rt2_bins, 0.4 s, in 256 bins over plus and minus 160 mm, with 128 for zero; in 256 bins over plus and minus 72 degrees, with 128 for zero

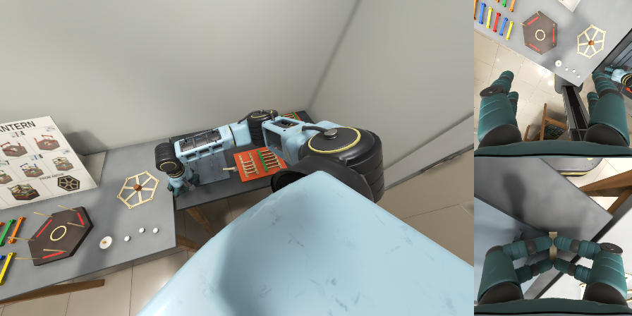R 435 -100 815, 0 -1 -100, -3 100 -1, 0, tips 19 -8 108, 19 9 109, -19 9 109, -19 -8 109. L 533 251 1180, 0 0 -100, 0 -100 0, 112, tips 19 66 131, 19 -66 131, -19 -66 131, -19 66 131. Base. Head -47 57. Camera 103 -50 1431, 38 -40 -83, -73 -69 0

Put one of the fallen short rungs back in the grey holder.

0 128 128 127 128 128 128 255 128 128 128 128 128 128 128 128 128 128 128 128 128 128 128 128 128 128 0 128 128 128 128 128 128 128 128 128 128 128 128 128 128 128 128 128
